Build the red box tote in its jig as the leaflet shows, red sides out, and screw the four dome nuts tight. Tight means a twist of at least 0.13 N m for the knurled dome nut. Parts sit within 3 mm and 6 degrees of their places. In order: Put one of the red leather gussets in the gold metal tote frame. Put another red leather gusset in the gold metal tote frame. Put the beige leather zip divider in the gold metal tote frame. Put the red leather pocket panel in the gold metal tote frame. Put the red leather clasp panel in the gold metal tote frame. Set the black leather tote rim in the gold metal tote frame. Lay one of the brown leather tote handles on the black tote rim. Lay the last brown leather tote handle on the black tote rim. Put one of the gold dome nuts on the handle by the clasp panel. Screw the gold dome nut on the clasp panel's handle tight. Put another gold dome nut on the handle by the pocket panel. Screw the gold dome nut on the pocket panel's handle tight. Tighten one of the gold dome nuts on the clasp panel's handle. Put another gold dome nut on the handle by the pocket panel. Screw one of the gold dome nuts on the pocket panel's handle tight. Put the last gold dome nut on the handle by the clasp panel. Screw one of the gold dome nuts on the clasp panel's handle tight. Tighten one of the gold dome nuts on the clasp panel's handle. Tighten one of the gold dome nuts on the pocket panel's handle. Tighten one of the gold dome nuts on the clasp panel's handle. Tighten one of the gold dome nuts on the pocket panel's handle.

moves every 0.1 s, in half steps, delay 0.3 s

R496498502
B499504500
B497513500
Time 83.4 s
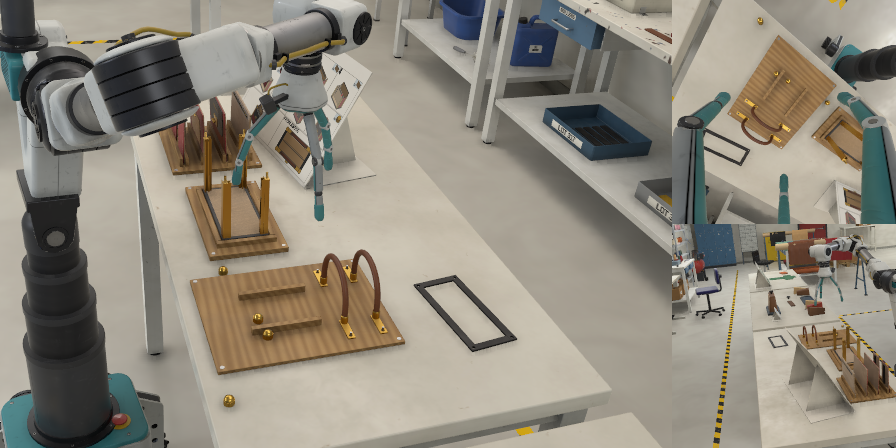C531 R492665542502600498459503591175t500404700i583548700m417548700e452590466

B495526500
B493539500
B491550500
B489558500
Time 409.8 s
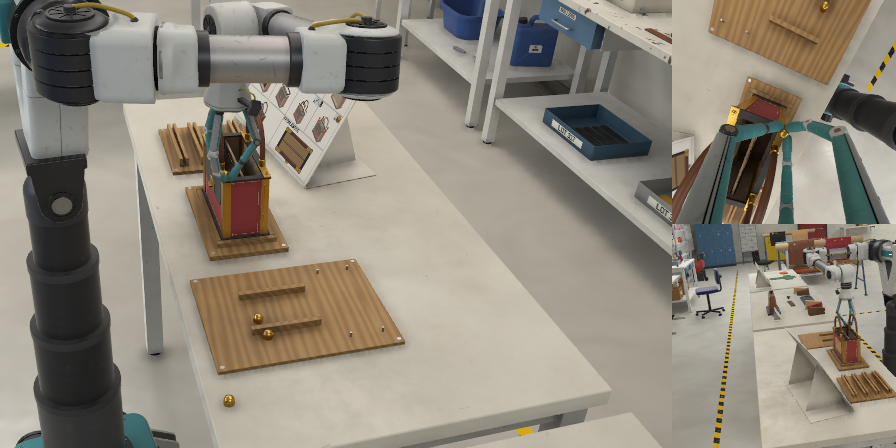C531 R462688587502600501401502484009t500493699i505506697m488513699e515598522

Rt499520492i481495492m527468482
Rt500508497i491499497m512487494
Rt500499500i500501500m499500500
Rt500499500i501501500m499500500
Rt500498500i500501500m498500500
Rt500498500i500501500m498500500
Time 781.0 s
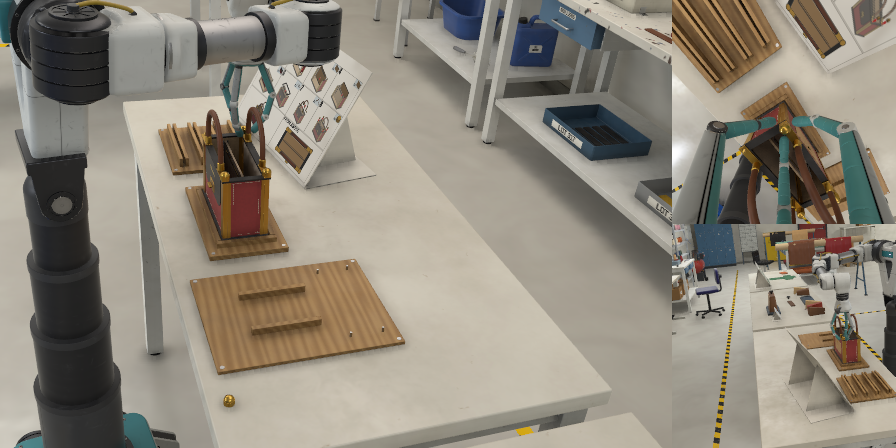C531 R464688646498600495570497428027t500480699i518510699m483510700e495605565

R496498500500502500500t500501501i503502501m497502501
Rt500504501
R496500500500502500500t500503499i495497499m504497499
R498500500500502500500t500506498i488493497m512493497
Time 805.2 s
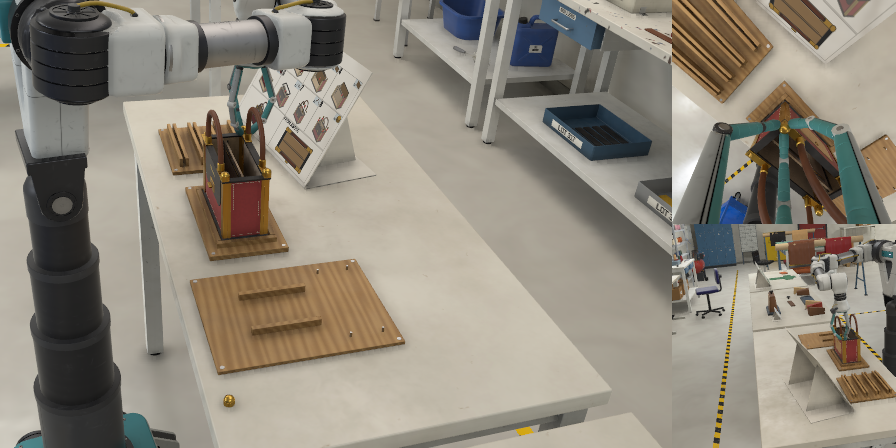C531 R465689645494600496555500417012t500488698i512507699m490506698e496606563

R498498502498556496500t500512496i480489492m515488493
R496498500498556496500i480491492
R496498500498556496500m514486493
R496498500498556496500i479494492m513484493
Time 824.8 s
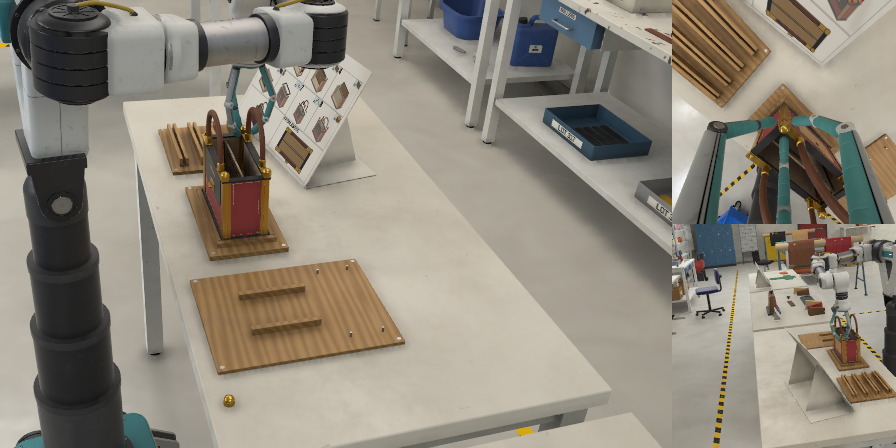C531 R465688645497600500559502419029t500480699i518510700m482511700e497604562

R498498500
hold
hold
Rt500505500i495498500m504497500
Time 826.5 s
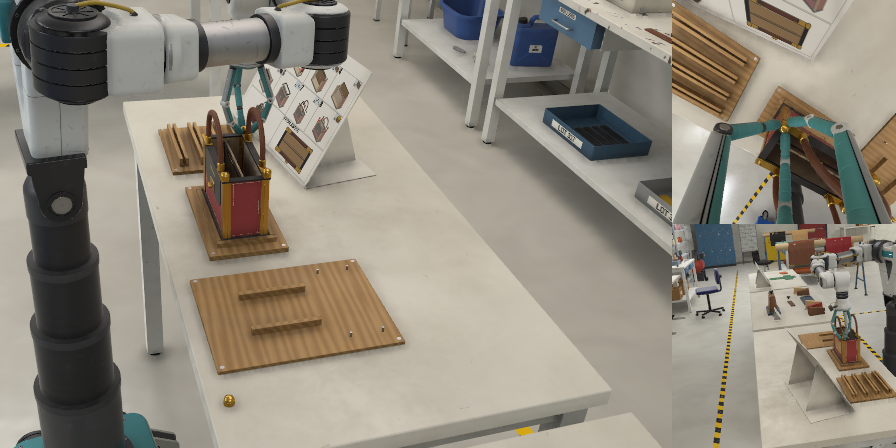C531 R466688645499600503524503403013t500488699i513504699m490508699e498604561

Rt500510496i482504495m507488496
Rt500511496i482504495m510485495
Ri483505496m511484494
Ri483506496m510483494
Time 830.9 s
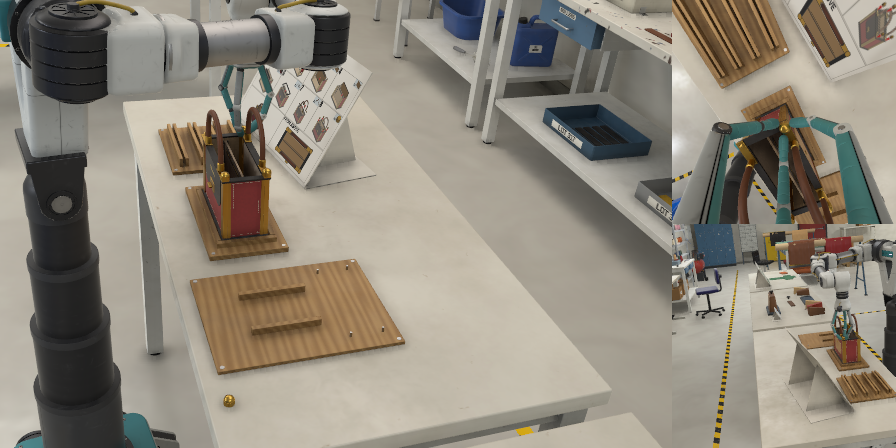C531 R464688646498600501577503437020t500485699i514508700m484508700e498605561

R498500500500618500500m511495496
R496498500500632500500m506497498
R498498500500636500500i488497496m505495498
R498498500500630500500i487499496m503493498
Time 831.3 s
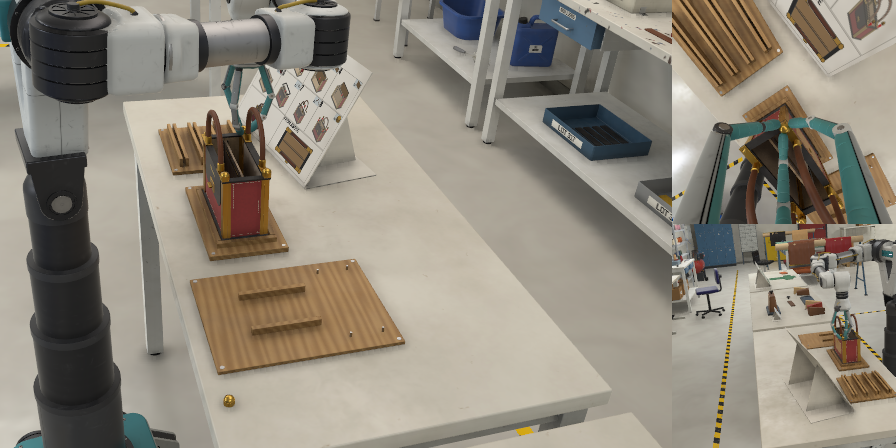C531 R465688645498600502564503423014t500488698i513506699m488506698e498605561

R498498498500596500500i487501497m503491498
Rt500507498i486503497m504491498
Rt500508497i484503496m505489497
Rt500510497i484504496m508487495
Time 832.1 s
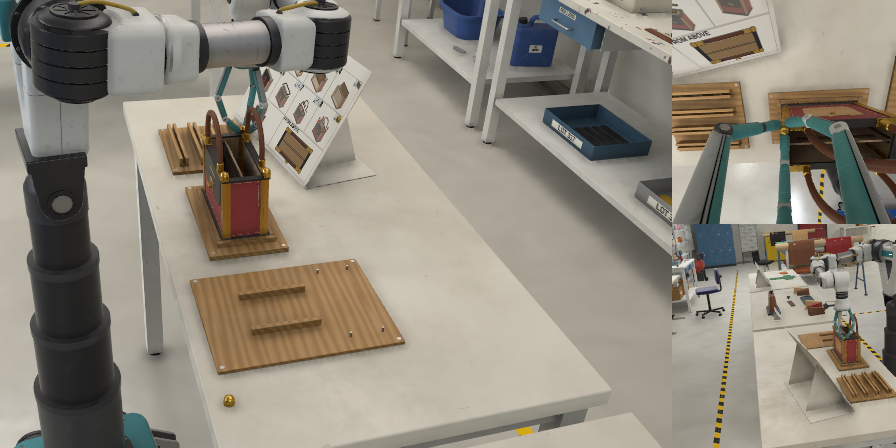C531 R467688643500600503473503404012t500489698i512501698m488508699e498605561

Ri501500500m499500500
Rt500498500i501502500m498501500
Rt500499500i501503500m498501500
Rt500498500i501503500m497502500
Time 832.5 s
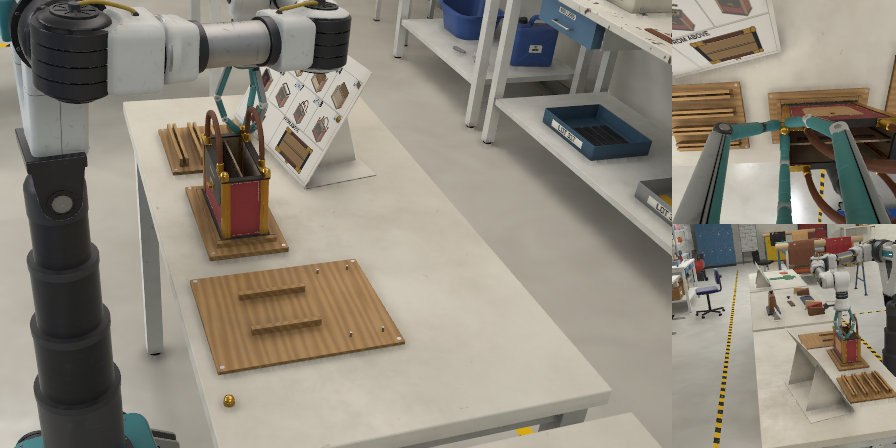C531 R467688643500600503473503404013t500488698i512500698m488508699e498605561

R496498500t500495500i503507500m496502500
Rt500494501i504509501
Ri503507501m498500500
Ri501503501
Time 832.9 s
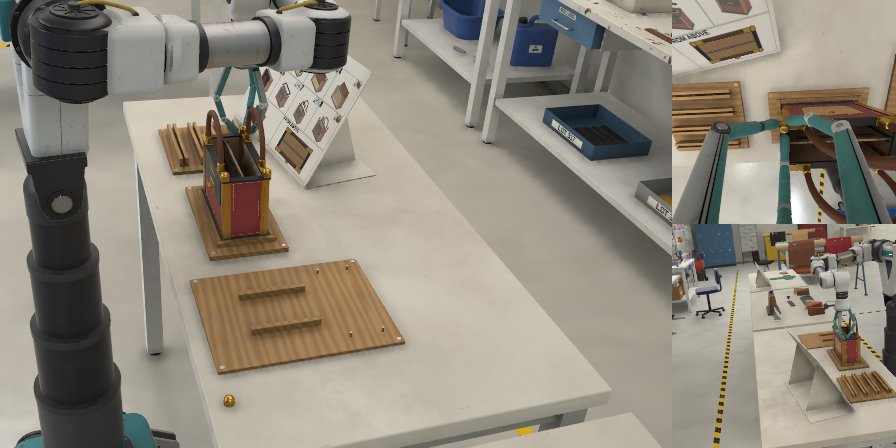C531 R466688643500600503473503404019t500485698i515502698m486509699e498605561

hold
hold
R498500502498462500500i501501501
R498500502494424500500
R498500502492390503500i501501501
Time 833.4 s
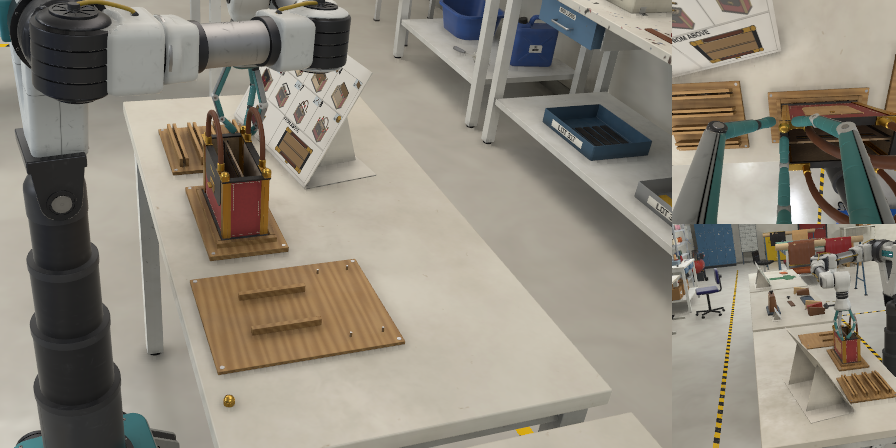C531 R466688643500600503473503404028t500479699i518510699m482510699e498605561

R496500504492380503500
R496500504492376505500
R496500502492382505500m499500500
R496500502494414502500i500499499
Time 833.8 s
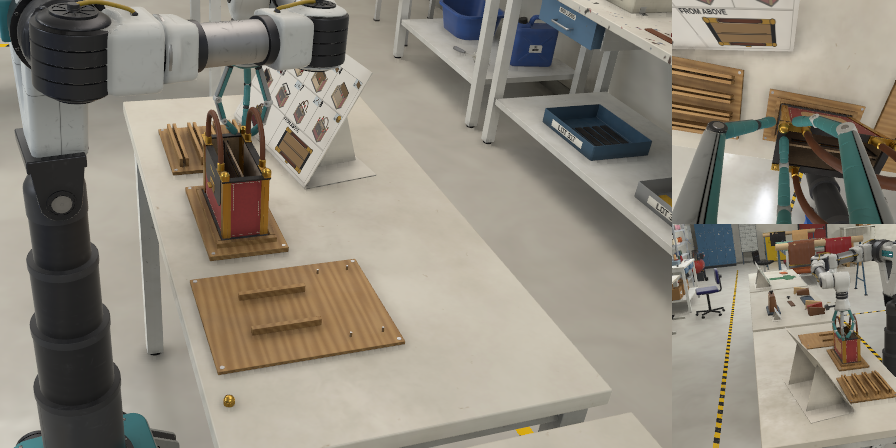C531 R466688644499600500504501400029t500479699i518511700m482510699e497605562

hold
R496498500500480500500
R498498500500494500500
hold
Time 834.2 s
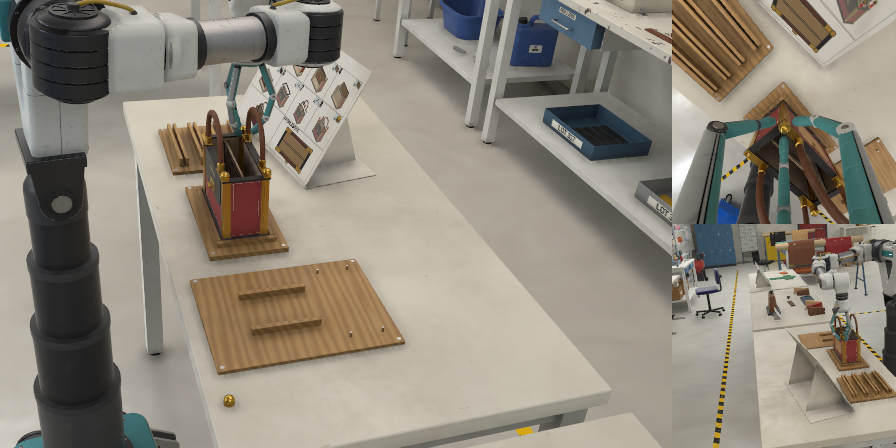C531 R465688645498600495563498423029t500479699i518511700m482510699e495605565

hold
hold
Rt500504500i496498500m504498500
R496500498500502500500t500504499i495498499m505498499
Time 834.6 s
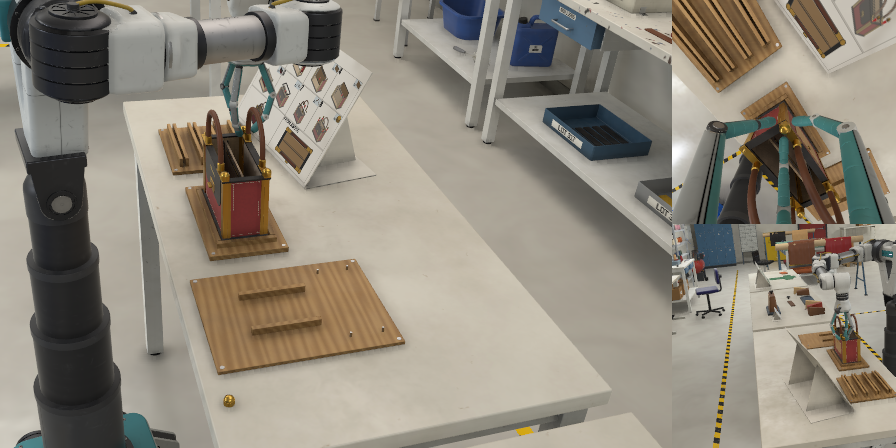C531 R465688646498600495570497428029t500479699i518510699m482510699e495604565

Rt500501500i499500500m501500500
Rt500504501i497498501m503498501
R498498500500502500500t500503501
R498498500t500505500
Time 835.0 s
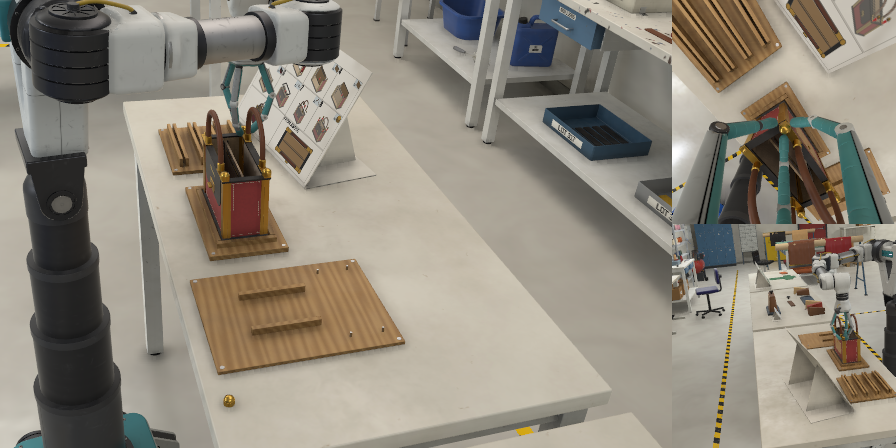C531 R464688646498600495569497428021t500483699i515508699m485509699e495605565

R498498500500502500500t500502499i497499499m502499499
R498498500500502498500t500506498i492496497m507496497
Rt500508497i489494495m511494495
R496498500500502498500t500506498i491495496m508497497
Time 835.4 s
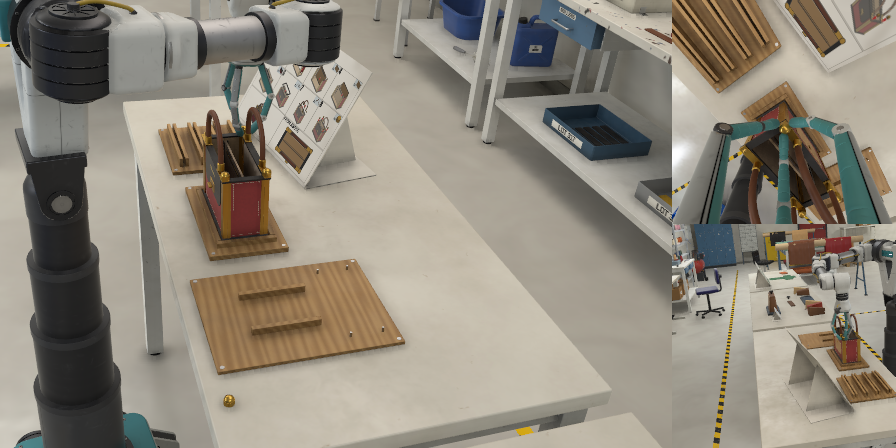C531 R464688645498600495569498427017t500486700i514508700m487507700e495605565

hold
hold
Rm508499498
hold
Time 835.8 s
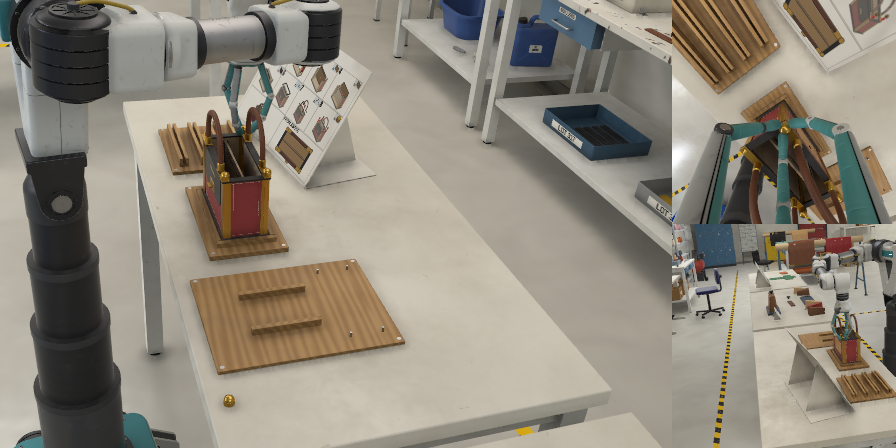C531 R464688646499600495568497427013t500488699i513507699m488505699e495605565

hold
hold
hold
R498496498
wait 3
Rt500508497i486493495m513497496
R498498498500502500500t500511496i482490493m517495494
hold
R498498498500504500500m517495493
R498498500500518498500t500512496i480490492m518495493
R498498500500534498500t500514495i477489491m521494492
R498498500500548496500t500511496i481491493m517496494
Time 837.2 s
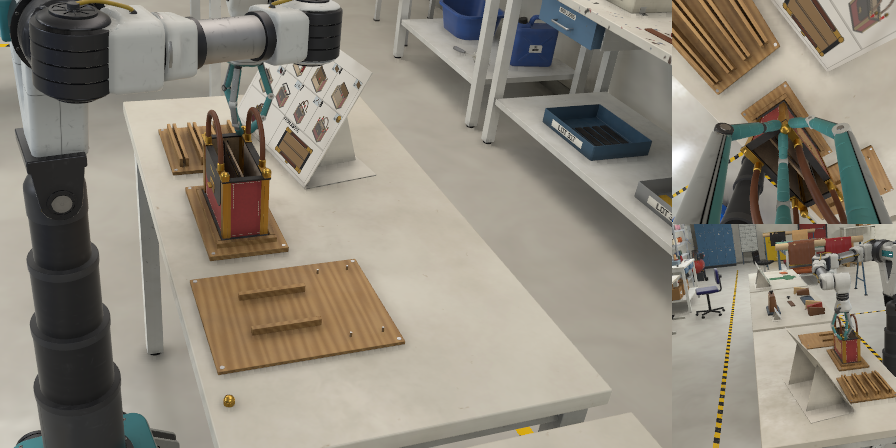C531 R464688645498600495567497426012t500489698i513506699m489505699e495605565

R500496498500554496500t500510496
R500496498502556496500i480493492m515493493
R500496498502556496500t500511496i477494491m515491493
R498498498502556496500t500513495i473494490m516488492
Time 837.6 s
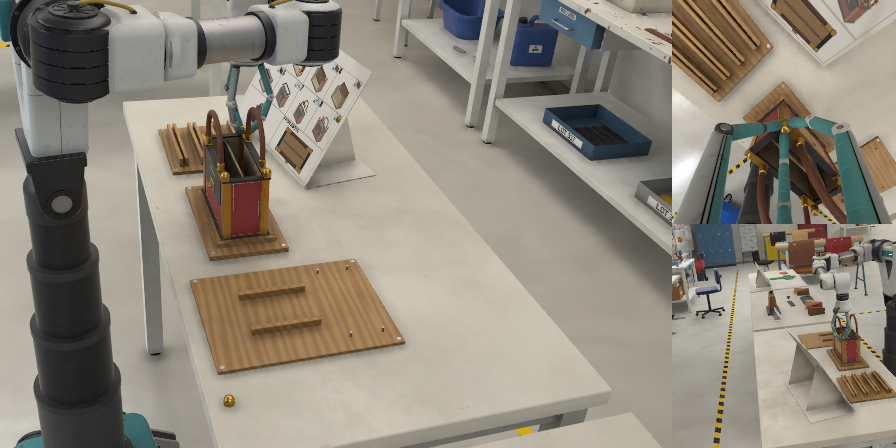C531 R465688645498600495556497417012t500490698i514505699m490507699e495605565

R498498498500556496500t500515494i470494488m517486491
R498498498500556496500t500516493i469492487m517485491
R498496498500556496500i468493487m516483491
R498496496500556496500i469495488m516481491
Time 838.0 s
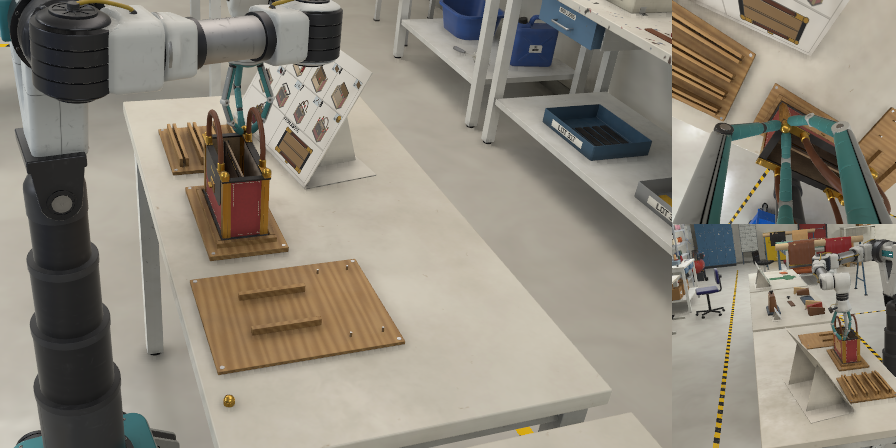C531 R465688645499600496527496404012t500489698i515504699m493508698e495605565

R496496496500554496500t500512496i479494492m513487493
R496496496500540498500t500504499i493500498m504495498
Rt500499500i500502500m500501500
R498498496t500499500i500504500m498501500
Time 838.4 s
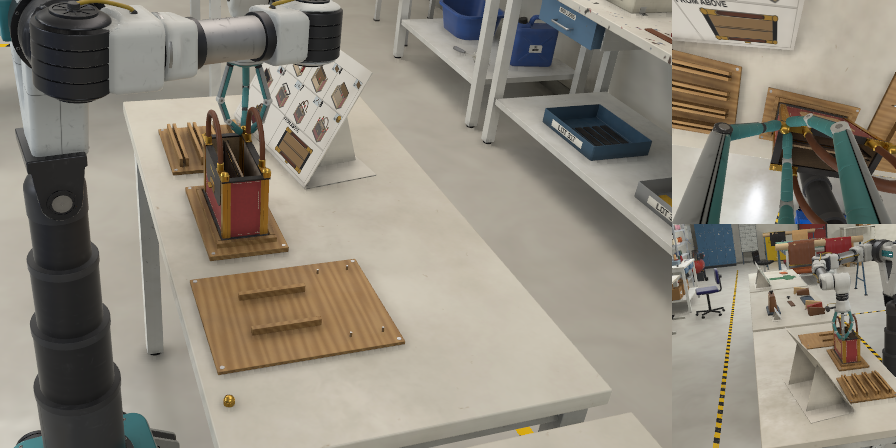C531 R466688644500600496497496400012t500489697i513502698m493510698e495605565

Rt500499500i500504500m497501500
R498498498t500499500i500504500m497501500
Rt500498500i502503500m497502500
Rt500498499i501503500
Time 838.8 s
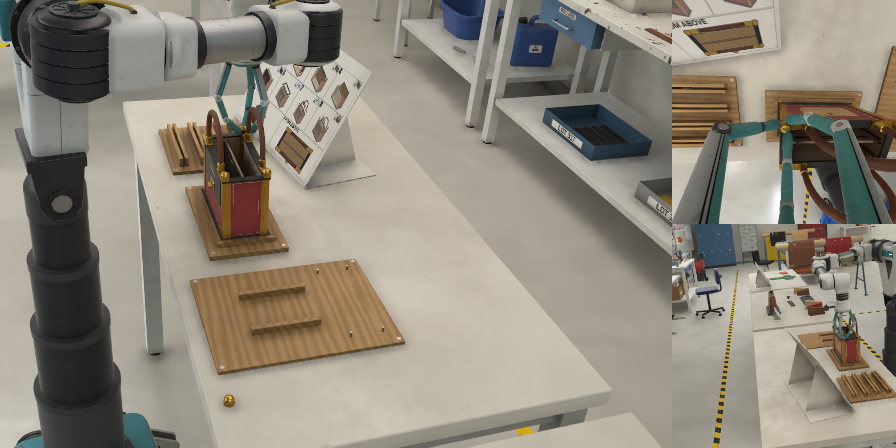C531 R466688643500600496479496402016t500487698i516501699m493511698e495605565

Rt500498499i501503500
Rt500499500i500501500
Rt500501500
Ri499499500
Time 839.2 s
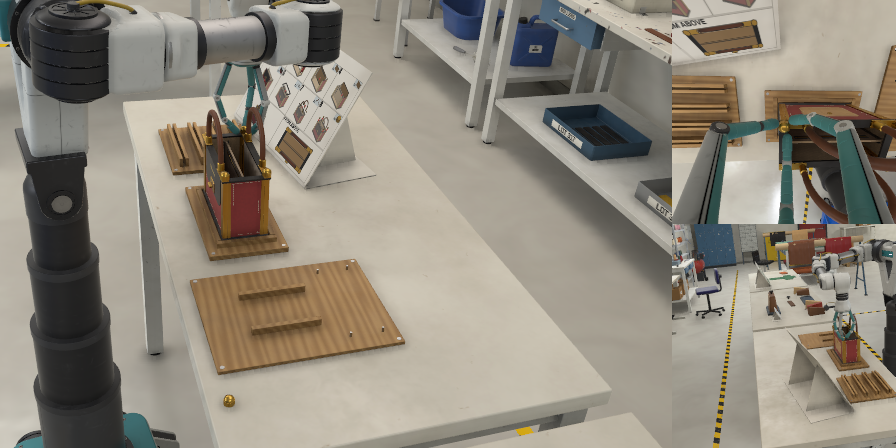C531 R466688643500600496479496402021t500484698i518505699m489513698e495605565

Rt500501500
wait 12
Rt500497501i502503500m495501501
Rt500495501i502504500m493500501
Rt500494501i501505500m493499501
Rt500496501i500503501
Ri500502501
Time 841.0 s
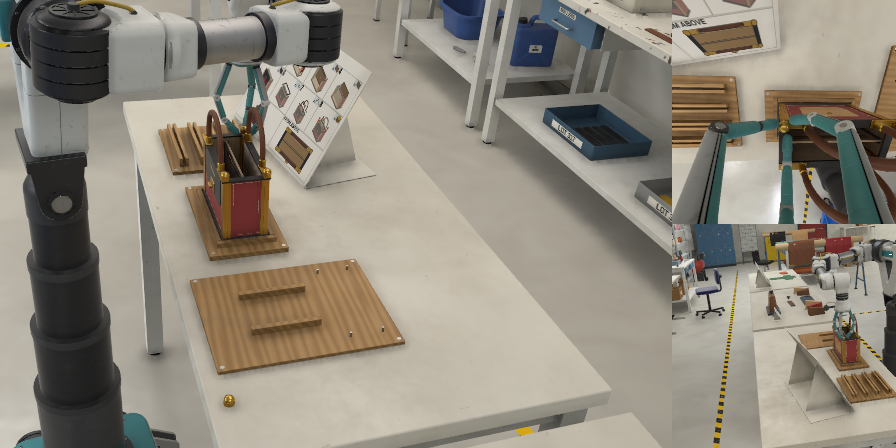C531 R466688643500600496479496402023t500484698i518506699m488513698e495605565

Ri500502501
Ri499502500m499500500
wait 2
R498498500502454504500t500501500i497500499m501499500
R498500500503410510500t500506498i491496497m507495498
R500500500505372514500t500513496i483490494m516490495
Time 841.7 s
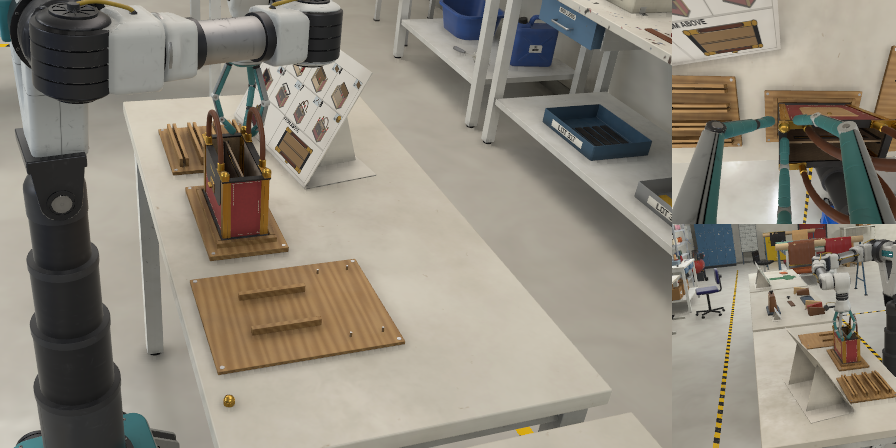C531 R466688643500600496479496402033t500477699i521511700m481512699e495605565

R502502500505366516500t500518494i478487491m522487491
R500500502503400512500t500495502i505503502m494503502
R498498502502442506500t500491503i508503503m491506503
Rt500490504i511503504m490508504
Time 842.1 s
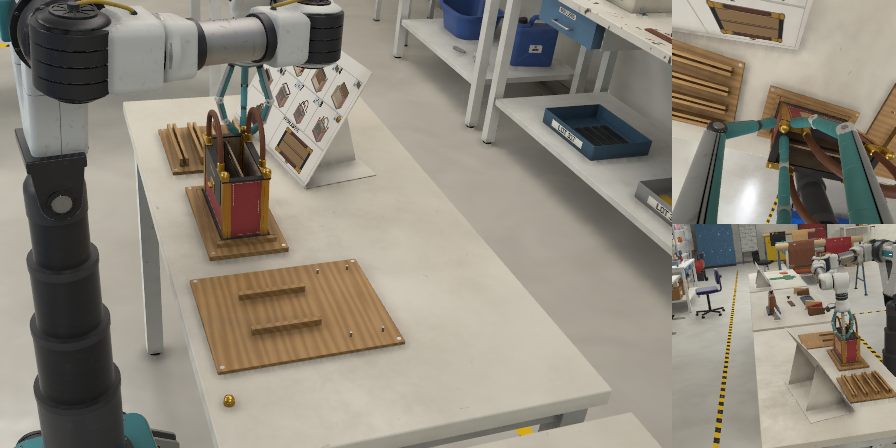C531 R466688644498600497517497401018t500484697i513508697m488507697e496605564

Rt500497502i505502502m496503502
Rt500501500i500500499
Ri498499499m502499499
Rt500505499i495497499m505497499
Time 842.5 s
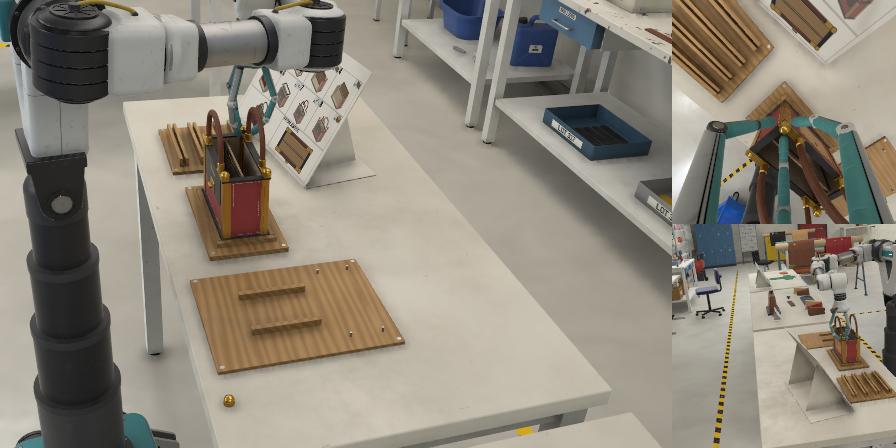C531 R465689645494600496557500418030t500478700i519511700m481511699e496606563

R498500500500502500500t500506499i494497499m506496498
Rt500502500i499500500m501499500
Rt500505500i496498500m503498500
R498498500500502500500m503499501
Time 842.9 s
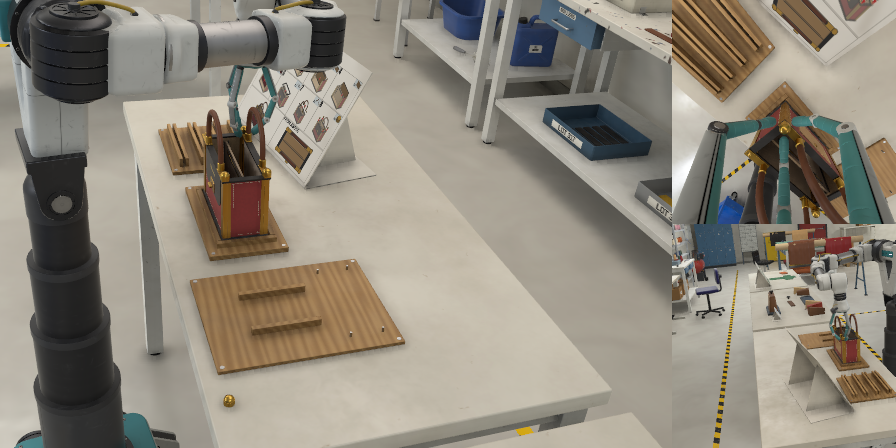C531 R465689645494600497558501418026t500481700i517509699m483510699e496606563

hold
Rt500502499m502499499
R496498500500502500500t500506498i493496497m506496497
Rt500507498i491495497m507496497
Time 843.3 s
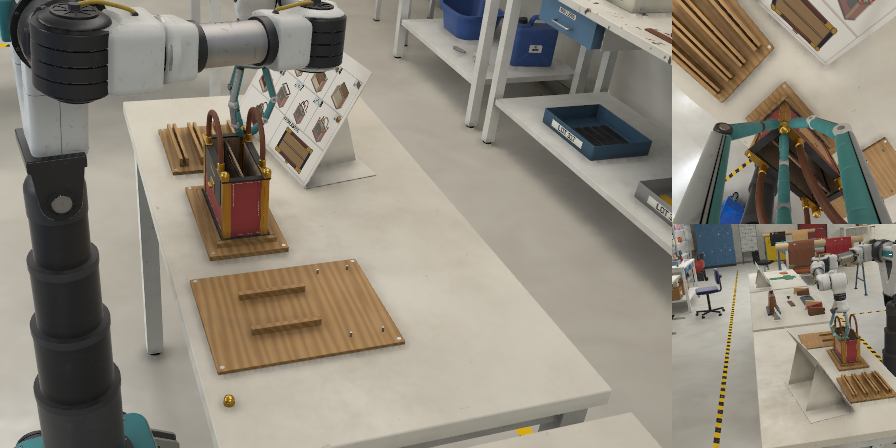C531 R465689645494600497557501418017t500486700i513508699m487507699e496606563

Rt500507498i491494497m507496498
R498498500500502498500
hold
hold
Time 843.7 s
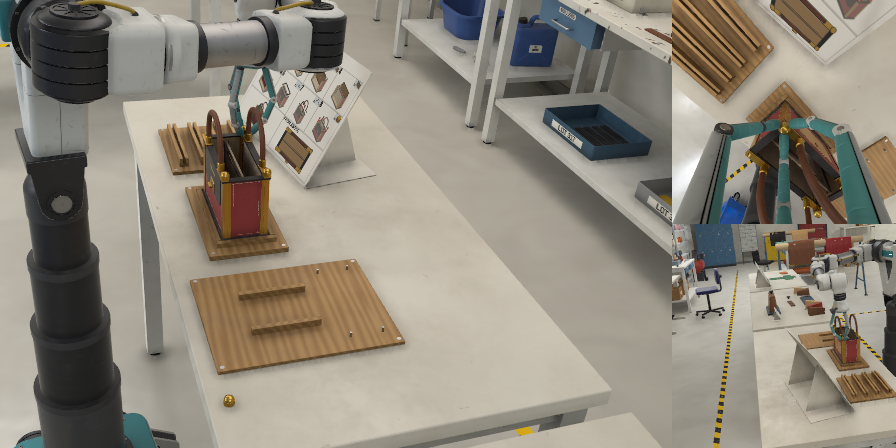C531 R465689645494600497556501417014t500488699i512508699m489506698e496606563

hold
Rt500509497i489493496m509496497
Rt500515495i481488492m517491493
R498498500498502500500t500519492i476485488m522488490
R498498500498506500500
R496498500498522500500
R496498500500538498500t500519493i476484488m522489490
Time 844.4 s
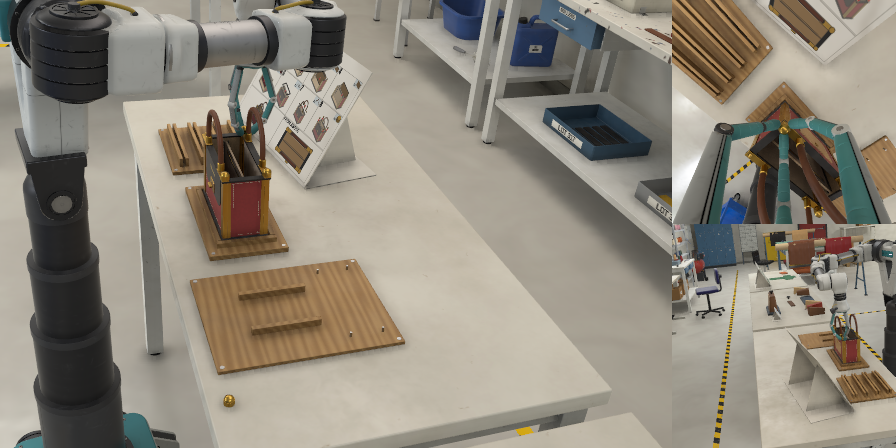C531 R465689645494600497555500417013t500488699i512507699m489506699e496606563

R494498498500552496500t500520492i474482487m524487489
R494498498498560496500i473482486
R494498500498562496500i471484486m522485489
R494498500498560496500i469486486m519484490
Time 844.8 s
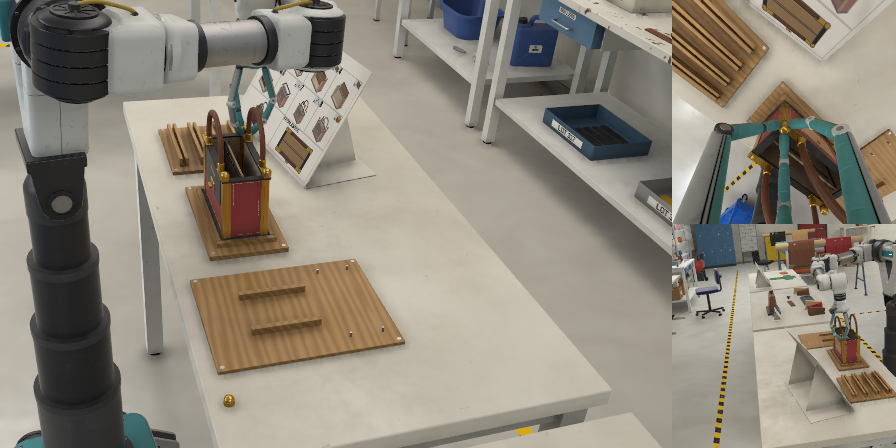C531 R465689645494600496547500412012t500489698i512507699m491507698e496606563

R496498500498544498500i467488485m516483490
Rt500515494i475491490m512487493
Rt500505498i492498497m504494498
Rt500499500i501501501m500499500
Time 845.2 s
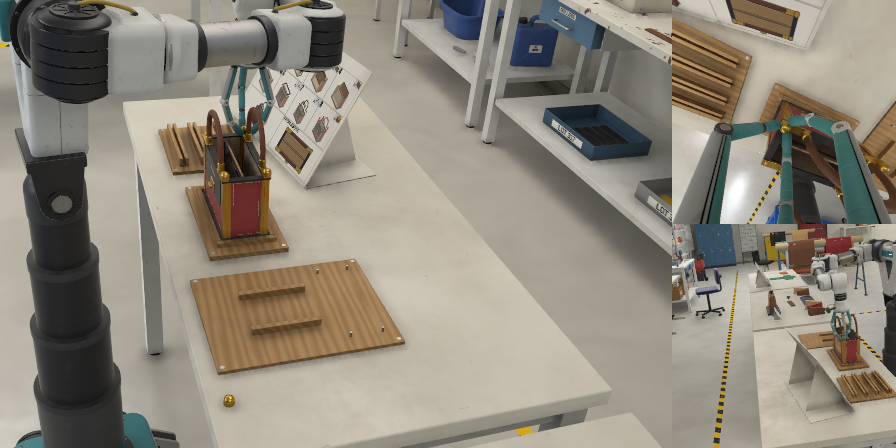C531 R466689644495600497516498401012t500489698i515503699m495509698e496606563

Rt500499500i502502500m499500500
Rt500499500i502502500m498500500
Rt500498500i501502500m497500500
Rt500494500i504504500m493502500
Rt500492500i504506500m490502500
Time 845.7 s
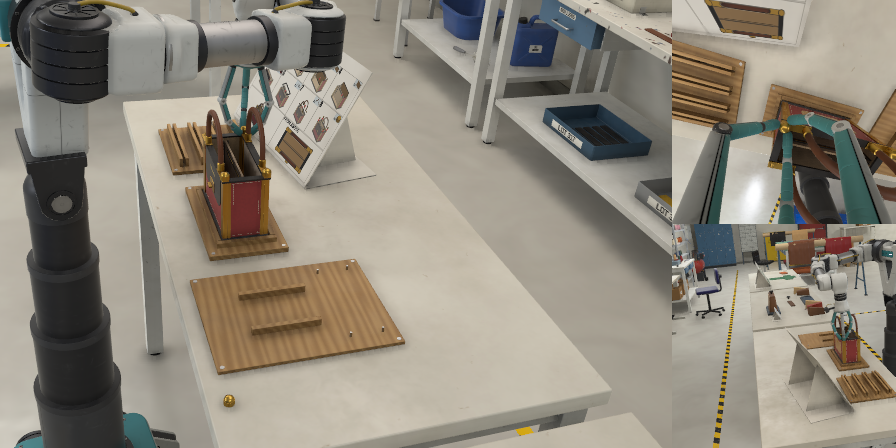C531 R466689644495600497505497400016t500486699i517503699m493510698e496606563

R498498500t500494501i502506500m491501501
Rt500497501m494500501
Rm497500501
hold
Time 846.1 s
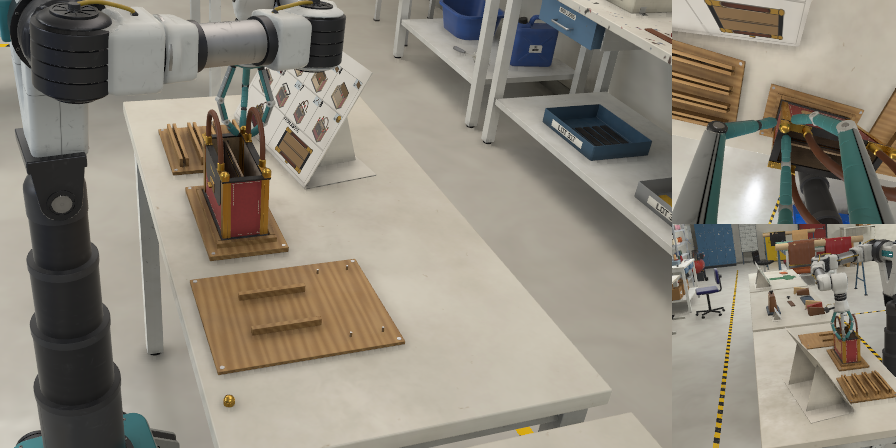C531 R466689644495600497505497400029t500479699i521509699m485512698e496606563

Ri499500500
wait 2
R498498500500464500500t500501500i499500500m501499500
R498496502500426500500t500506498i493496498m507495498
R498496502500396502500t500501500i499499500m501499500
R498496502502390502500t500504499i495497499m505497499
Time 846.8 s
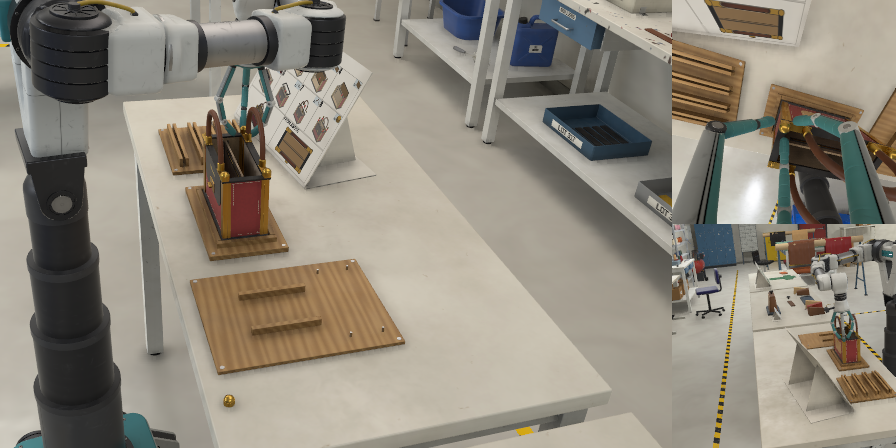C531 R466689644495600497505497400032t500478700i520511699m481512699e496606563

R498498502500418502500t500498501i503502501m497502501
hold
R498500500500482500500
hold
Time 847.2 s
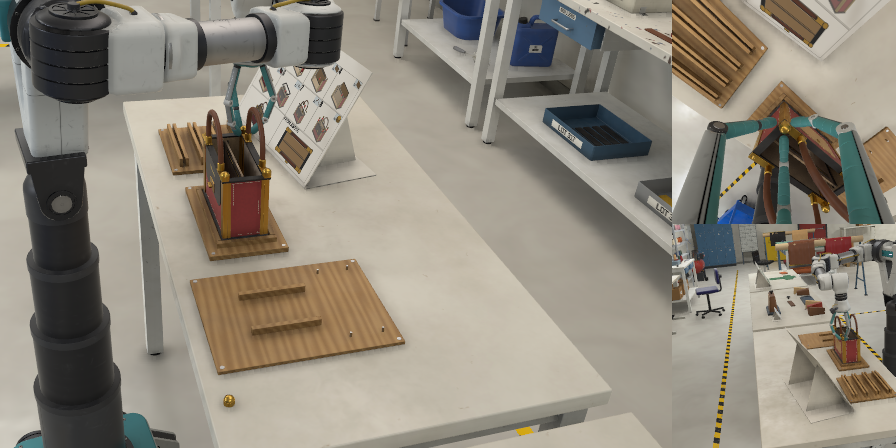C531 R465688645496600495555498417023t500481699i516509698m485509699e495605564

hold
hold
Rt500503500i497498500m503498500
R498498500500502500500t500505500m504498500
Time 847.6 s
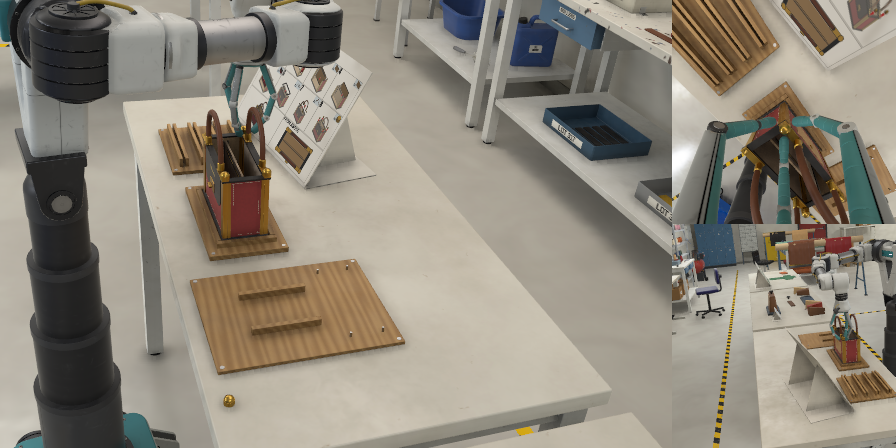C531 R465689646497600495566498425028t500480699i518511699m482510699e495605565

Rm504498500
R498498498t500505500i497498500m504498500
R496498498500502500500i497498500m503498500
Ri497498500m503498500
R498498500500502500500t500501500i500501500m501500500
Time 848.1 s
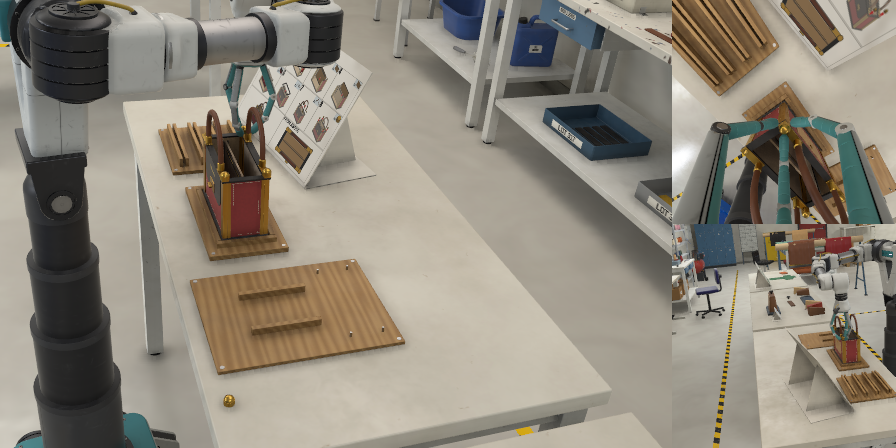C531 R465689645496600495565498424021t500484699i516509699m486509699e495605565

Rt500505498i495497498m505497498
R498498500500502500500t500509497i489494496m510495496
hold
R498498500500502498500t500507498i492495497m508497497
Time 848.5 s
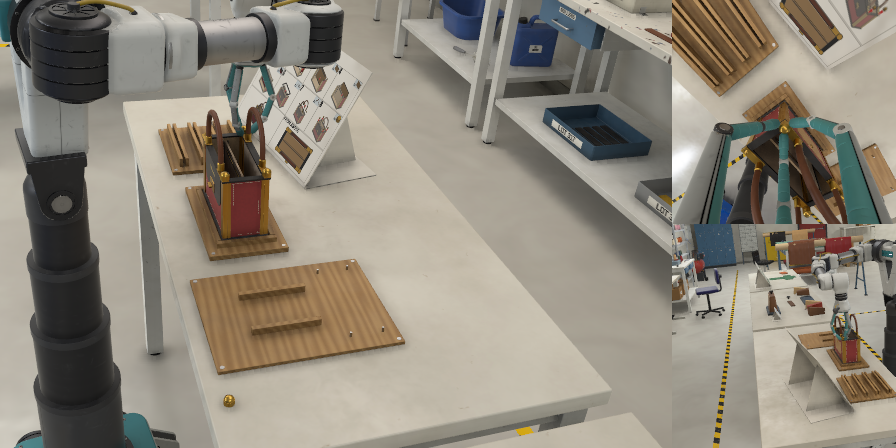C531 R465688645496600495565499424016t500486700i514508699m488507700e495605564

Rt500506498m508498497
hold
hold
Rt500508497i490493496m511497496
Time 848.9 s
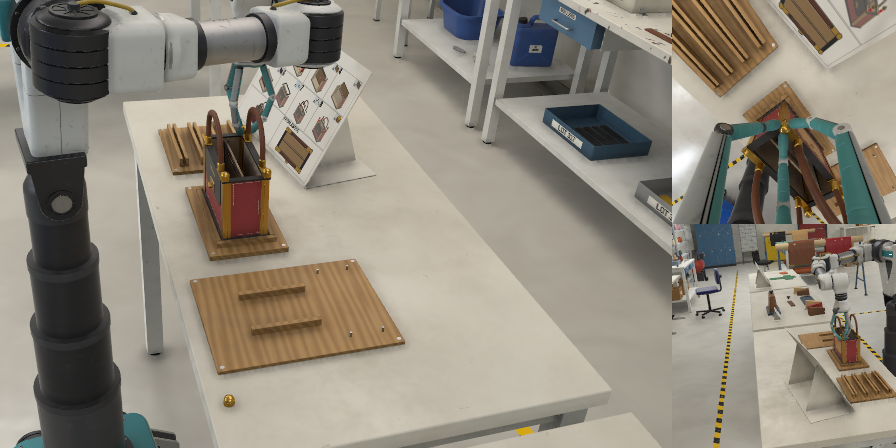C531 R465689645496600495564499423014t500488699i513507699m488505699e495605564

Rt500515494i481488492m520492492
R498498500500502500500t500519493i475485489m526489489
R498498500500508500500t500520492i473484487m528488488
R498498498500534498500t500518493i474486488m526489489
R496498498500564496500m525490489
R496498498500588494500i473487488
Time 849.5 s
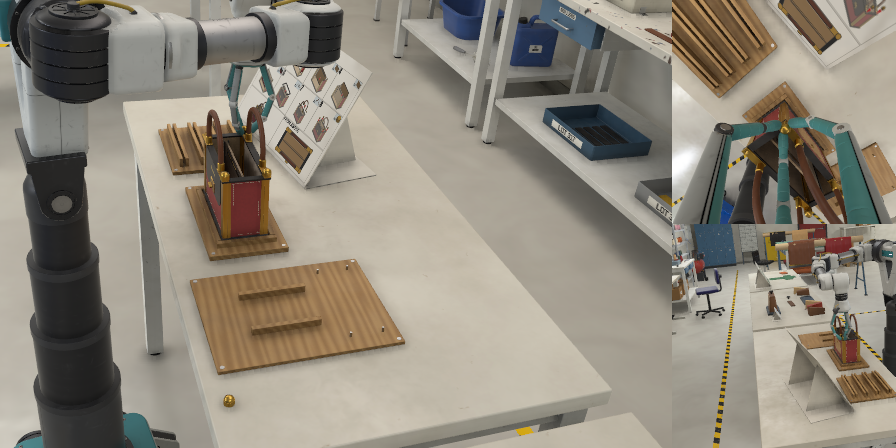C531 R465689646497600495563498423012t500490698i513506699m489505698e495605565

R496498500497600492500t500521492i468487486m527486487
R496498500497602492500t500523491i463487483m528481485
R496498498498598494500t500519493i470489488m521483489
R500498498500572494500t500505498i489499497m505493497
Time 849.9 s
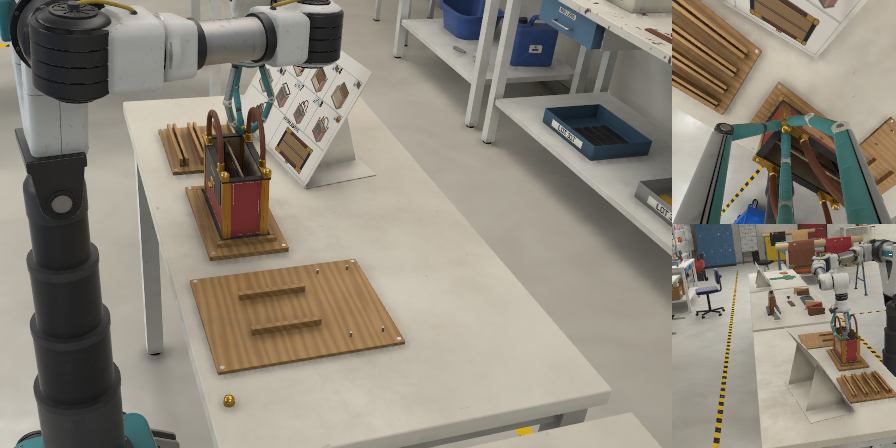C531 R465689645497600496534497406012t500490698i515502698m493509698e495605564

Rt500497501i503508502m495497501
R504500494500516498500t500493501i512512505m493500501
Rt500493501i512513505m493500501
Rt500495500i511512504m496501500
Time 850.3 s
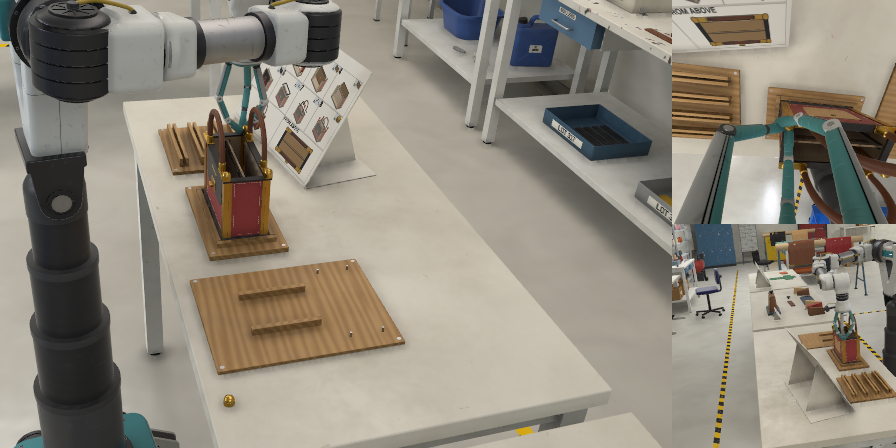C531 R465688644498600496485496401006t500495696i506488693m499510697e495605565

Rt500493501i509516504m493503501
Rt500492501i506515502m491503501
Rt500492501i501509501m491501501
Rt500495501i498504500
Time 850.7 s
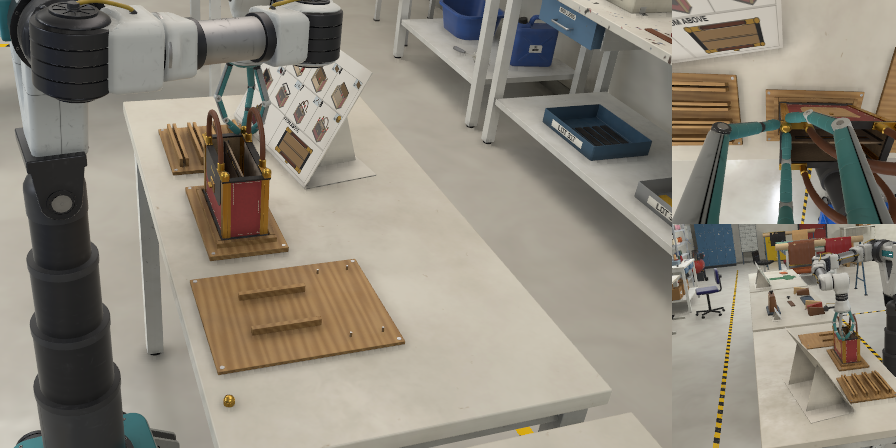C531 R466689644499600496481496402018t500486698i519500698m491510698e495605565

hold
hold
R498498500502456504500i498501500m500499500
R500498502503412508500t500507498i490496497m508495497
R502498502505378512500t500515495i480490493m519489493
